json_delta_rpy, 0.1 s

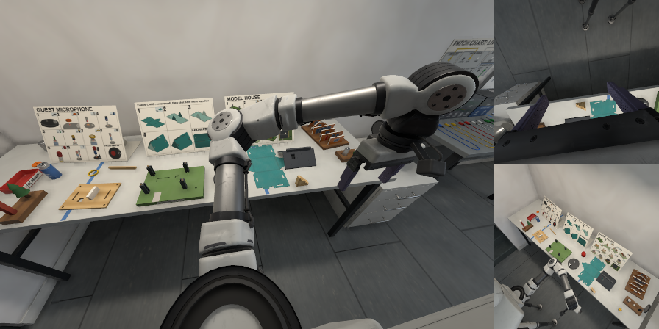R 449 -360 330, 0 0 -100, 0 100 0, 110. Base. Camera 250 -17 650, 70 -15 -70, -21 -98 0

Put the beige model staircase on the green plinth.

{"arm": {"position": {"x": -0.1, "y": -0.1, "z": 0.0}, "grip": 0.92}}
